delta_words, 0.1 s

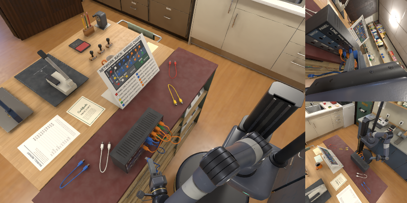R -6 948 325, -26 11 96, 9 -99 14, 13. Base. Camera 2005, 0 82 58, 100 0 0

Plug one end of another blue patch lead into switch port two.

R down 38 away 2 tipaway 3 cw 2 tipright 3 close 13 B500500500
